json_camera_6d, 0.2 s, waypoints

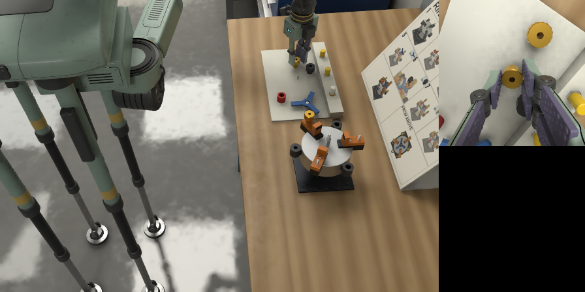R 235 -270 1419, 4 61 79, 84 -44 31, 23. Base. Camera 1009, -4 -61 -79
{"arm": {"position": [0.235, -0.270, 1.419], "rotation": [-0.538, -0.653, 0.533, 0.842, -0.443, 0.308], "gripper": 0.023}, "base": [0.000, 0.000, 0.000]}

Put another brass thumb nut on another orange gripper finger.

{"arm": {"position": [0.234, -0.281, 1.405], "rotation": [-0.545, -0.649, 0.531, 0.837, -0.448, 0.313], "gripper": 0.013}, "base": [0.000, 0.000, 0.000]}
